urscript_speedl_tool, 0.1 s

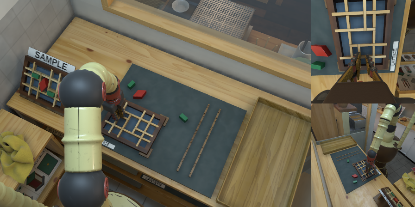R -191 1297 596, 0 100 0, -45 0 -89, 15. Camera 1352, -1 89 45, 100 2 0

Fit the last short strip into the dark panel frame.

speedl(in_tool([0.052, -0.103, -0.121, 0.03, -0.01, -0.37]), a=5)
rq_move(161)
